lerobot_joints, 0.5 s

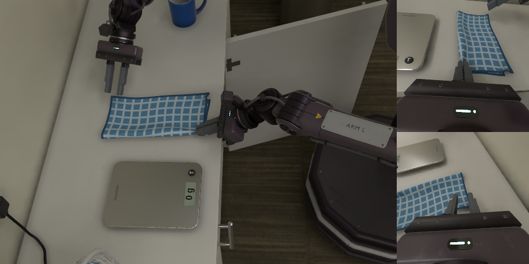R joints 69 70 -83 48 -37 43 -128, 616 -562 784, 66 42 -62, 53 -85 0, 24. L joints 67 -11 -98 65 -16 -32 -92, 523 -322 749, 54 -62 -56, -76 -65 0, 2. Torso joints 585. Camera 898 213 1734, -31 -45 -84, -75 66 -8
{"right_j1.pos": 69.1, "right_j2.pos": 69.8, "right_j3.pos": -83.2, "right_j4.pos": 47.7, "right_j5.pos": -37.0, "right_j6.pos": 42.5, "right_j7.pos": -127.9, "right_grip.pos": 21, "left_j1.pos": 67.3, "left_j2.pos": -11.4, "left_j3.pos": -98.5, "left_j4.pos": 65.0, "left_j5.pos": -16.1, "left_j6.pos": -32.3, "left_j7.pos": -91.7, "left_grip.pos": 2, "t1.pos": 585.4}

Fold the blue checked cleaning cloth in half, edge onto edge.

{"right_j1.pos": 69.1, "right_j2.pos": 69.8, "right_j3.pos": -83.2, "right_j4.pos": 47.7, "right_j5.pos": -37.0, "right_j6.pos": 42.5, "right_j7.pos": -127.8, "right_grip.pos": 21, "left_j1.pos": 66.2, "left_j2.pos": -8.5, "left_j3.pos": -96.5, "left_j4.pos": 66.1, "left_j5.pos": -14.7, "left_j6.pos": -28.3, "left_j7.pos": -90.1, "left_grip.pos": 0, "t1.pos": 585.4}
